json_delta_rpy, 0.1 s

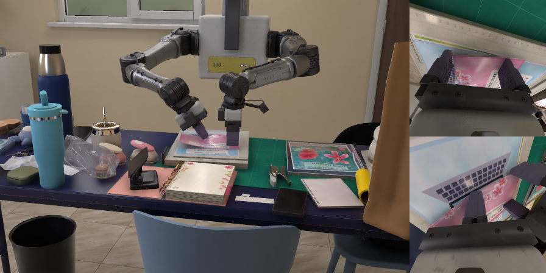R 621 -22 803, -8 55 -83, -11 82 55, 0. L 634 77 807, -9 -1 -100, 99 13 -9, 88. Camera 1995 238 1244, -94 -17 -31, -19 98 1

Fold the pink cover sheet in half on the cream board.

{"left": {"position": {"x": -1.6, "y": 0.4, "z": 9.1}, "rotation": {"roll": 0.0, "pitch": -1.1, "yaw": 2.5}, "grip": 0.86}}
